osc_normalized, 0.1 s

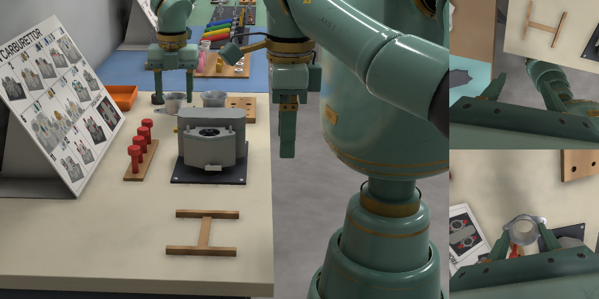R 417 -290 90, 0 0 -100, -96 28 0, 58. L 325 246 193, 0 0 -100, -28 -96 0, 72. Base. Camera 590 1008 529, -20 -89 -40, -98 22 -1

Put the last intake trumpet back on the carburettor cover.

[-0.003, 0.039, 0.104, 0.000, 0.000, 0.000, 0.03, 0.000, 0.000, 0.000, 0.000, 0.000, 0.000, -0.31, 0.000, 0.000, 0.000]
